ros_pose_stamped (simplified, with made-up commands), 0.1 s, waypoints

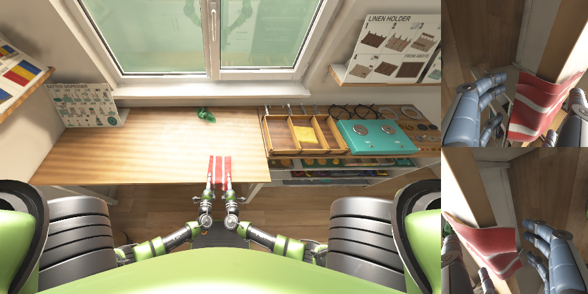R 356 -40 746, 64 12 -76, -77 8 -64, 102, tips 0 -97 132, 12 22 147, -12 22 147. L 361 56 737, 64 -12 -76, 77 7 64, 101, tips 0 97 133, 12 -21 147, -12 -22 147. Base. Head 0 58. Camera 100 0 1646, 53 0 -85, 0 -100 0
right_pose: {position: {x: 0.3560, y: -0.0398, z: 0.7459}, orientation: {x: -0.652, y: 0.674, z: -0.193, w: 0.288}}
right_gripper: {position: 0.1018}
right_thumb: {thumb_x: 0.0000, thumb_y: -0.0973, thumb_z: 0.1324}
right_index: {index_x: 0.0115, index_y: 0.0215, index_z: 0.1469}
right_middle: {middle_x: -0.0115, middle_y: 0.0217, middle_z: 0.1466}
left_pose: {position: {x: 0.3609, y: 0.0563, z: 0.7367}, orientation: {x: 0.655, y: 0.670, z: 0.193, w: 0.290}}
left_gripper: {position: 0.1008}
left_thumb: {thumb_x: 0.0000, thumb_y: 0.0966, thumb_z: 0.1328}
left_index: {index_x: 0.0115, index_y: -0.0211, index_z: 0.1465}
left_middle: {middle_x: -0.0115, middle_y: -0.0216, middle_z: 0.1469}
base: {forward: 0.0000, left: 0.0000, turn_left: 0.000}
head: {pan: -0.001, tilt: 1.013}

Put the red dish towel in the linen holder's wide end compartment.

right_pose: {position: {x: 0.3857, y: -0.0397, z: 0.7455}, orientation: {x: -0.651, y: 0.678, z: -0.188, w: 0.286}}
right_gripper: {position: 0.1013}
right_thumb: {thumb_x: 0.0000, thumb_y: -0.0976, thumb_z: 0.1326}
right_index: {index_x: 0.0115, index_y: 0.0217, index_z: 0.1467}
right_middle: {middle_x: -0.0115, middle_y: 0.0214, middle_z: 0.1465}
left_pose: {position: {x: 0.3946, y: 0.0566, z: 0.7371}, orientation: {x: 0.657, y: 0.673, z: 0.186, w: 0.283}}
left_gripper: {position: 0.1002}
left_thumb: {thumb_x: 0.0000, thumb_y: 0.0968, thumb_z: 0.1326}
left_index: {index_x: 0.0115, index_y: -0.0207, index_z: 0.1467}
left_middle: {middle_x: -0.0115, middle_y: -0.0215, middle_z: 0.1469}
base: {forward: -0.0002, left: 0.0000, turn_left: 0.000}
head: {pan: 0.002, tilt: 1.013}
